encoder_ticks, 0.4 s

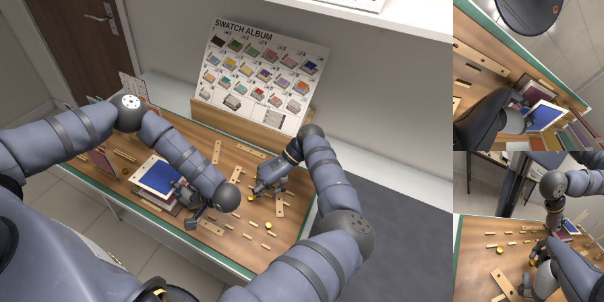R joints 71 26 -82 55 112 -99 -106, 526 -177 65, -13 -7 -99, -73 68 5, 17, tips 17 25 107, 17 70 108, 7 43 74, -10 40 67, -21 39 59. L joints 79 -5 -115 87 77 -115 -4, 397 86 91, 18 98 -5, 2 5 100, 1, tips 16 -40 124, 24 -56 125, 7 -56 125, -10 -43 56, -22 -42 52. Torso joints 707. Base. Camera 92 -241 748, 58 29 -76, 48 -87 3
2855,2345,1118,2671,3317,916,842,17,17,25,107,17,70,108,7,43,74,-10,40,67,-21,39,59,2951,1990,735,3035,2922,736,1999,1,16,-40,124,24,-56,125,7,-56,125,-10,-43,56,-22,-42,52,707,0,0,2048

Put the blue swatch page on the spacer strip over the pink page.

2855,2345,1118,2671,3317,916,842,17,17,24,107,17,70,108,7,43,74,-10,40,67,-21,39,59,2944,1987,730,3027,2916,741,1998,0,17,-58,117,22,-49,122,6,-46,121,-10,-42,57,-22,-42,52,707,0,0,2048
